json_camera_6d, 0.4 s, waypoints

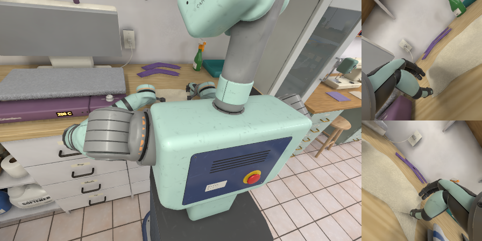R 47 -150 936, -24 41 88, -23 -90 36, 39, tips 13 14 104, 18 66 105, 4 65 105. L -188 -123 861, -22 41 88, 20 91 -37, 34, tips 13 -16 105, 18 -63 105, 3 -62 105. Base. Camera 1133, 13 -74 -66
{"right": {"position": [0.047, -0.150, 0.936], "rotation": [-0.944, 0.119, -0.308, -0.231, -0.904, 0.360], "gripper": 0.039, "thumb": [0.013, 0.014, 0.104], "index": [0.018, 0.066, 0.105], "middle": [0.004, 0.065, 0.105]}, "left": {"position": [-0.188, -0.123, 0.861], "rotation": [0.955, -0.094, 0.283, 0.199, 0.907, -0.372], "gripper": 0.034, "thumb": [0.013, -0.016, 0.105], "index": [0.018, -0.063, 0.105], "middle": [0.003, -0.062, 0.105]}, "base": [0.000, 0.000, 0.000]}

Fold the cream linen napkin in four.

{"right": {"position": [0.057, -0.176, 0.858], "rotation": [-0.816, 0.302, -0.493, -0.535, -0.718, 0.445], "gripper": 0.038, "thumb": [0.013, 0.014, 0.104], "index": [0.017, 0.065, 0.105], "middle": [0.004, 0.065, 0.105]}, "left": {"position": [-0.156, -0.152, 0.792], "rotation": [0.991, 0.109, 0.075, -0.040, 0.787, -0.616], "gripper": 0.032, "thumb": [0.013, -0.017, 0.105], "index": [0.018, -0.062, 0.105], "middle": [0.003, -0.062, 0.105]}, "base": [0.000, 0.000, 0.000]}
